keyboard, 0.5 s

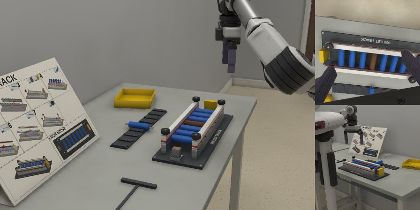R 221 285 1170, 0 100 0, -3 0 -100, 110. Base. Camera 1354, 0 34 94, 100 1 0

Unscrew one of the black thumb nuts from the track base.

B 10 -7 4.2
